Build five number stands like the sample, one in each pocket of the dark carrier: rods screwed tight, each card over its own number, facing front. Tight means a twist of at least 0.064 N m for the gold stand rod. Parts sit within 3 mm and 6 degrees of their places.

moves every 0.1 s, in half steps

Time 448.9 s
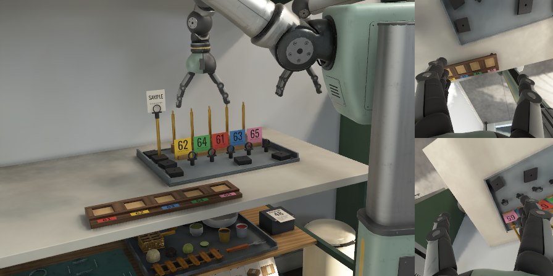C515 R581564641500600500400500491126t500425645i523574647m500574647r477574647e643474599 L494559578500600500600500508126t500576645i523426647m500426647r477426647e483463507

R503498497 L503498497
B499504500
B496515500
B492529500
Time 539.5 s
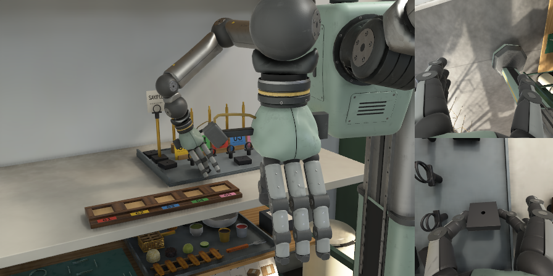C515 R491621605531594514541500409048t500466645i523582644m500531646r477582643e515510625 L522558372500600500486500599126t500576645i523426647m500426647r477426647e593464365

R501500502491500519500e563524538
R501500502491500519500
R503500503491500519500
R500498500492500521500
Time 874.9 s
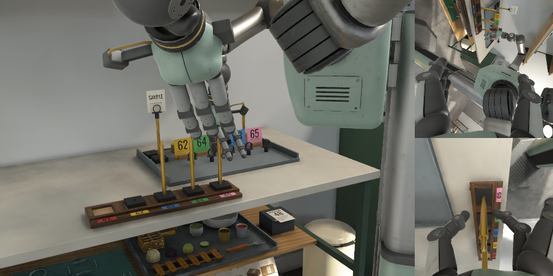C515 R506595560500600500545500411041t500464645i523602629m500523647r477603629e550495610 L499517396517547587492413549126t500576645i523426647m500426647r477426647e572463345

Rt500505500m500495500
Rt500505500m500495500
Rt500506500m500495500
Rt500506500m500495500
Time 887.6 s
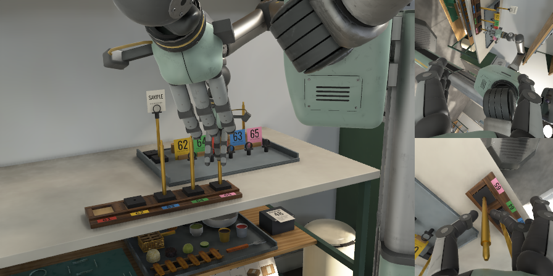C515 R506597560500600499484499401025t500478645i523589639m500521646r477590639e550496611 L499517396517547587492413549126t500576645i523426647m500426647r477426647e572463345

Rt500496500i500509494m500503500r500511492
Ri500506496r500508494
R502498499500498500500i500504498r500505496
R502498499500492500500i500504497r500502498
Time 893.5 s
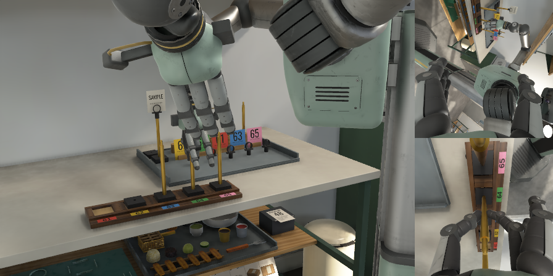C515 R485596551500600500543500410005t500489644i523584642m500511645r477585642e530494600 L499517396517547587492413549126t500576645i523426647m500426647r477426647e572463345

R503498501501514502500
R503498501501508502500
Ri500497501
R502498499500502500500
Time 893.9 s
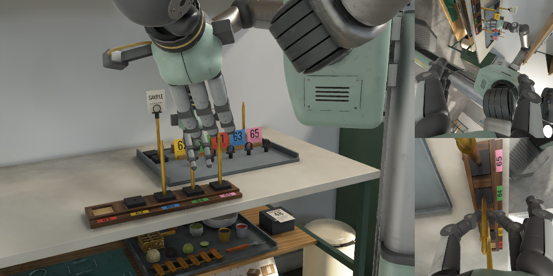C515 R485596551499600500536500407005t500489644i523581644m500511645r477585642e530494601 L499517396517547587492413549126t500576645i523426647m500426647r477426647e572463345

hold
Ri500498501
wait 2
R503498501500510500500
R503498501500522500500
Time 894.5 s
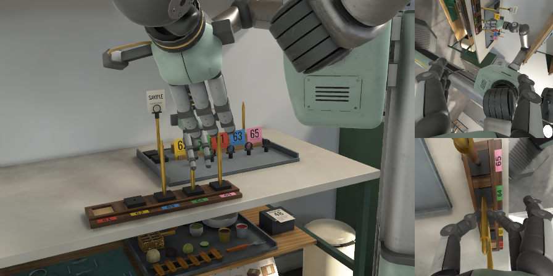C515 R485596551500600500533500406005t500489644i523578645m500511645r477586642e530494600 L499517396517547587492413549126t500576645i523426647m500426647r477426647e572463345

R501498502500532500500
R503498501501536502500
R503498501501530502500
R503498501500520500500e500496500
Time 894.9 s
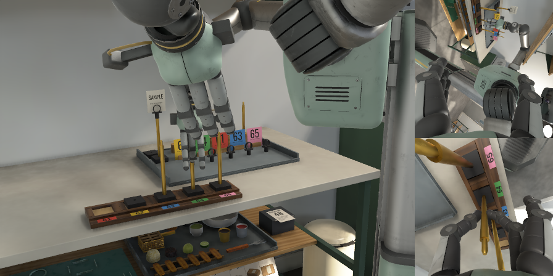C515 R485596551499600500511500401005t500489644i523578645m500511645r477586642e530495601 L499517396517547587492413549126t500576645i523426647m500426647r477426647e572463345

R503498501500512500500
R503498501500506500500
hold
R501498502
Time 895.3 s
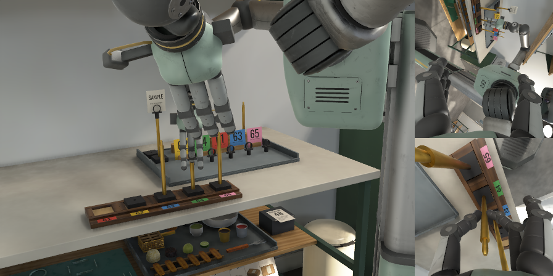C515 R485596551499600500506500400005t500489644i523578645m500511645r477586642e530495601 L499517396517547587492413549126t500576645i523426647m500426647r477426647e572463345

hold
hold
R503498501500512500500
R503498501500522500500
R503498501500530500500
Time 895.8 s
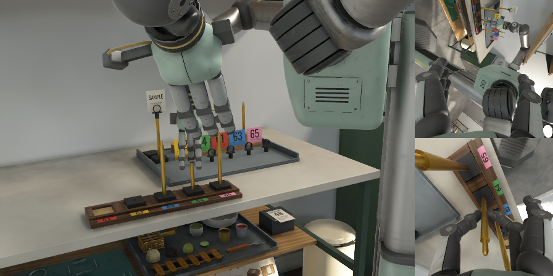C515 R485595551500600500498500400005t500489644i523578645m500511645r477586642e530495601 L499517396517547587492413549126t500576645i523426647m500426647r477426647e572463345

R503498501501536502500
R503498501501532502500
R503498501500522500500t500525485i500499500m500461472
R503498501500512500500t500526485m500460471
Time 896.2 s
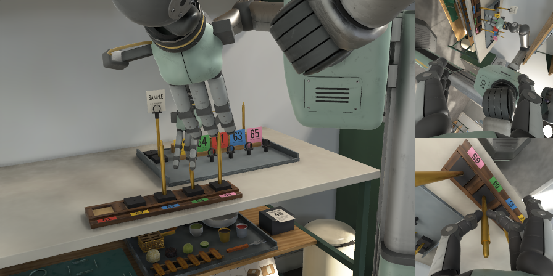C515 R485595551499600500477500403003t500490643i523577645m500511645r477586642e531496601 L499517396517547587492413549126t500576645i523426647m500426647r477426647e572463345

Rt500527484m500458470
Rt500522488i500499500m500464477r500502499
R501500502t500517492i500496502m500472484r500501500
Rt500511495m500480490
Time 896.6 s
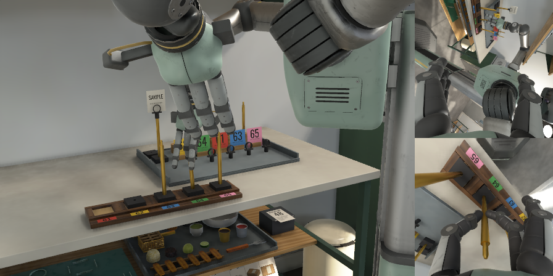C515 R485595551499600500474500403003t500489644i523575646m500510645r477586642e531496601 L499517396517547587492413549126t500576645i523426647m500426647r477426647e572463345

Ri500499500
Rt500515493i500502499m500476487r500502499
Rt500518491i500503499m500471484
Rt500515493m500476487
Rt500505498i500499500m500492497r500499500
Rt500499500i500497501m500501500r500498501
hold
Rt500499500m500500499r500497502
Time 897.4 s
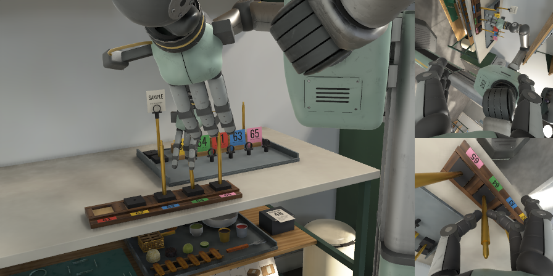C515 R485595551499600500474500403007t500488644i523574646m500513646r477586642e531496601 L499517395517547587492413549126t500576645i523426647m500426647r477426647e572463345

Rt500499500m500500499
Rt500496500i500504499m500502500r500501499
Rt500491500i500512495m500507501r500509495
R503498501t500486500i500517491m500512501r500511493
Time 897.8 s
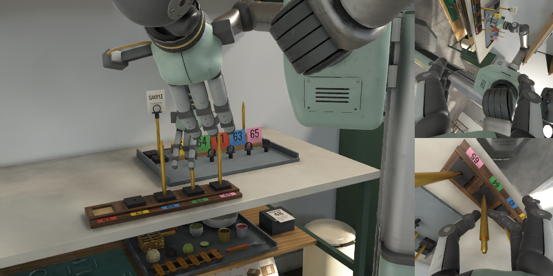C515 R485595551499600500474500403014t500484644i523578645m500515645r477586642e531496601 L499517396517547587492413549126t500576645i523426647m500426647r477426647e572463345

Rt500489501i500515491m500509501r500512491
Rt500494501i500513491r500510492
Ri500512492r500508493
Ri500509493r500506495
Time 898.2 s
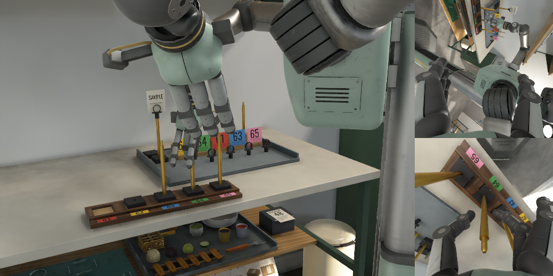C515 R485595551499600500474500403032t500474645i523596634m500524646r477599632e531496601 L499517396517547587492413549126t500576645i523426647m500426647r477426647e572463345

Ri500506495
hold
Ri500502498
hold
hold
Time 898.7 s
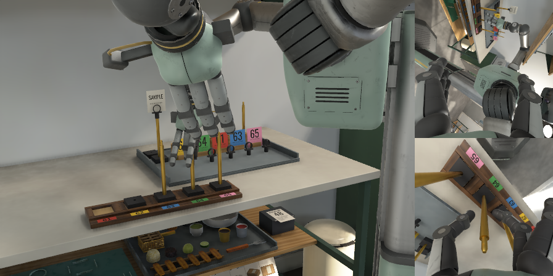C515 R485595551499600500474500403032t500474645i523602629m500524646r477602629e531496601 L499517396517547587492413549126t500576645i523426647m500426647r477426647e572463345

R503500501500492500500
R503500501500482500500
R501498502500466500500e496490495
R500498500500448500500
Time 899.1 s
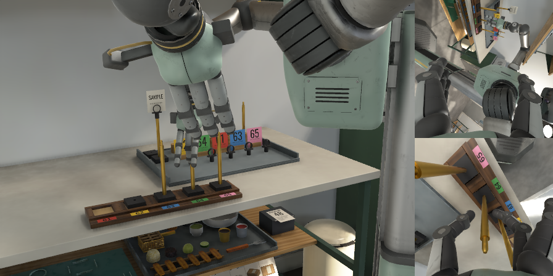C515 R485595551499600500494500400032t500474645i523602629m500524646r477602629e530495601 L499517396517547587492413549126t500576645i523426647m500426647r477426647e572463345

R499500498500432500500
R497500497500426500500
R482500493500440500500
R468500486500462500500
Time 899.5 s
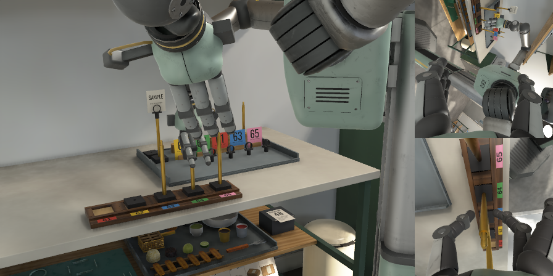C515 R482596550500600500539500408032t500474645i523602629m500524646r477602629e528494599 L499517396517547587492413549126t500576645i523426647m500426647r477426647e572463345

R459500481500478500500e460492469
R454498479500484500500
R452498480501484502500
R455500483500480500500
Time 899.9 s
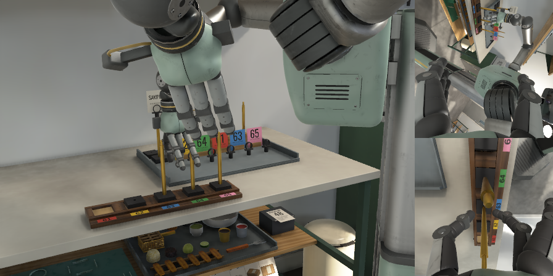C515 R471596545500600500552500414032t500474645i523602629m500524646r477602629e520493593 L499517395517547587492413549126t500576645i523426647m500426647r477426647e571462345

R462498484500470500500
R470498487501462502500
R481498491501468502500
R489498496498480501500
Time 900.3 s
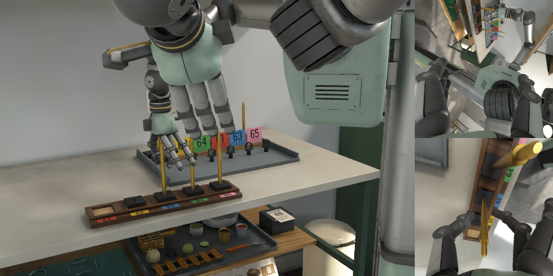C515 R465596542500600500570500429032t500474645i523602629m500524646r477602629e514492587 L499517395517547587492413549126t500576645i523426647m500426647r477426647e572462345

R497498499498490501500
R500498500
R501498502500498500500
hold
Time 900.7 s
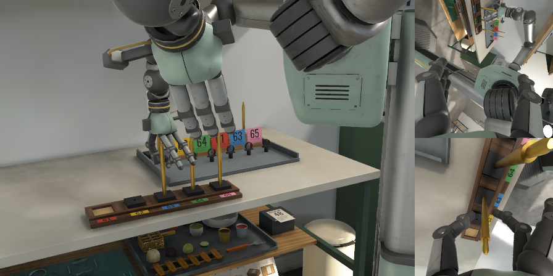C515 R464595542500600500573500431032t500474645i523602629m500524646r477602629e514492587 L499517396517547587492413549126t500576645i523426647m500426647r477426647e572462345

hold
hold
R502500499
R503500497
hold
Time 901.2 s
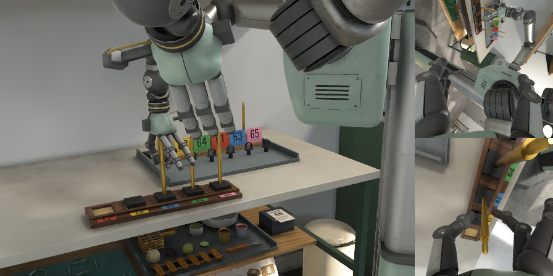C515 R464596542500600500573500431032t500474645i523602629m500524646r477602629e514492586 L499517396517547587492413549126t500576645i523426647m500426647r477426647e572462345

R503498501
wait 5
R503500503
hold
hold
R503498501
Rt500502500m500499500
Rt500506500m500496500
hold
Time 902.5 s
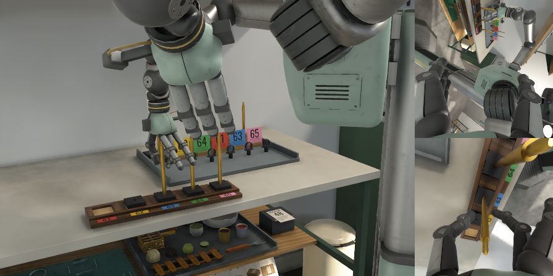C515 R464596542500600500573500431029t500476645i523602629m500523646r477602629e514492586 L499517395517547587492413549126t500576645i523426647m500426647r477426647e572462345

Rt500505500m500496500
Rt500505500m500496500
Rt500505500m500496500
Rt500505500m500496500
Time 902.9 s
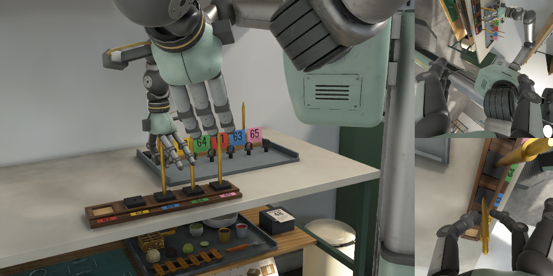C515 R464596542500600500573500431019t500482645i523602629m500518646r477602629e514492586 L499517395517547587492413549126t500576645i523426647m500426647r477426647e572462345

Rt500505500m500496500
Rt500505500m500496500
Rt500505500m500496500
Rt500505500m500495500
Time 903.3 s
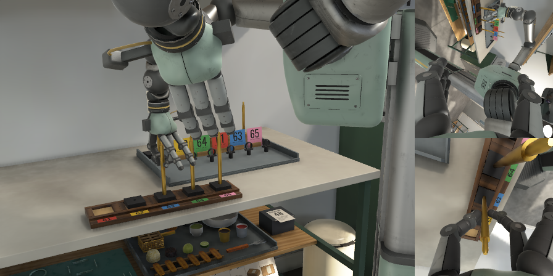C515 R464596542500600500573500431009t500487645i523602629m500514647r477602629e514492586 L499517395517547587492413549126t500576645i523426647m500426647r477426647e572462345

Rt500506498i500500501m500492497
Rt500517491i500497503m500474486r500495504
Rt500527483i500494505m500460473r500494505
Rt500530480i500494505m500457468r500494505
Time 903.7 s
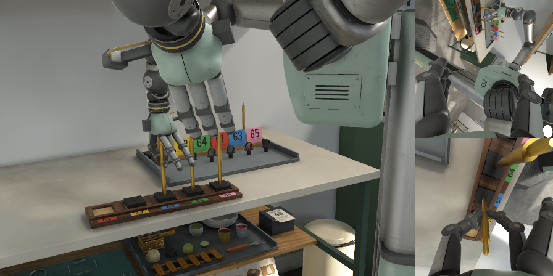C515 R464596542500600500573500431005t500490644i523599632m500512646r477598633e514492586 L499517396517547587492413549126t500576645i523426647m500426647r477426647e572462345

Ri500494505m500457468r500494505
Rt500529482i500494505r500494505
Ri500493505r500493505
Ri500493505r500493504
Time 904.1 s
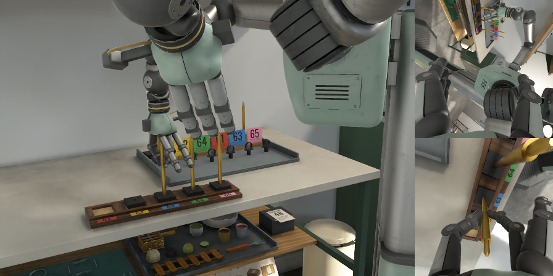C515 R464596542500600500573500431005t500490644i523591638m500512646r477591639e514492586 L499517395517547587492413549126t500576645i523426647m500426647r477426647e572462345

Ri500493504
Ri500494504r500495503
Ri500495503r500493504
Ri500496502r500493504
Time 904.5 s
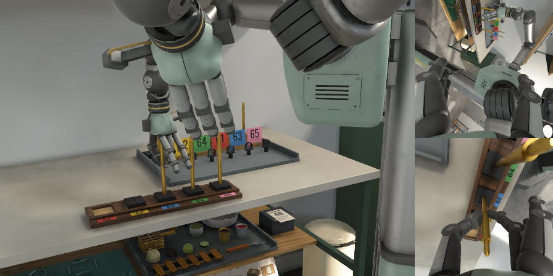C515 R464596542500600500573500431005t500490644i523585642m500512646r477583643e514492586 L499517396517547587492413549126t500576645i523426647m500426647r477426647e572462345

R503496501
hold
Ri500497501
hold
R503496501i500497501r500499500
Ri500497501
